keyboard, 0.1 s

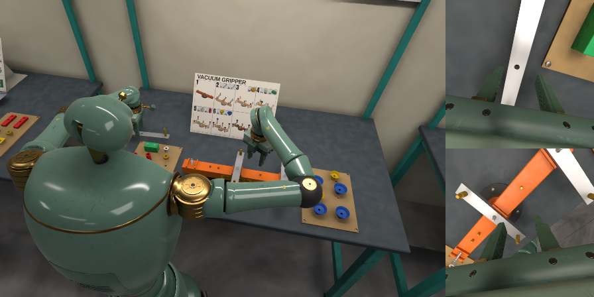R 152 821 733, 0 100 0, 73 0 -69, 45. L -391 969 1051, 0 100 -1, -11 -1 -99, 52. Base. Camera 1019, 2 72 69, 100 -3 0

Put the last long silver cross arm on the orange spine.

L> d1 f8 w2
